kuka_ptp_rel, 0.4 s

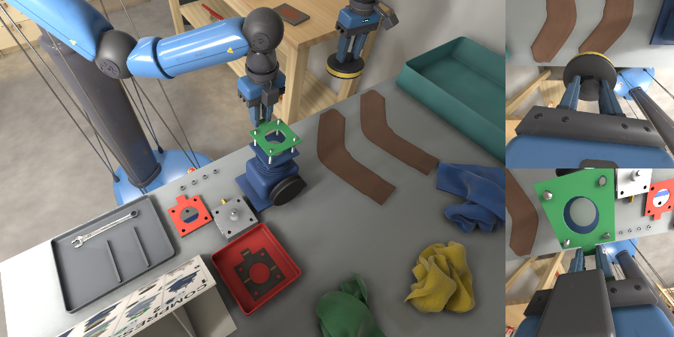R joints -22 35 76 0 -111 51, 586 -7 1074, 0 0 -100, -47 -88 0, 23. L joints 8 49 56 0 -105 135, 688 299 1107, 0 0 -100, -60 -80 0, 36. Torso joints 829. Base. Camera 830 -452 1589, -29 49 -82, 86 51 0

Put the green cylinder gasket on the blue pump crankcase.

R: PTP_REL {A1 0.69, A2 0.60, A3 -2.03, A4 1.58, A5 0.19, A6 -0.20}
R: GRIP(0.0)
L: PTP_REL {A1 0.00, A2 -0.03, A3 0.08, A4 0.00, A5 -0.04, A6 0.00}
L: GRIP(0.0)
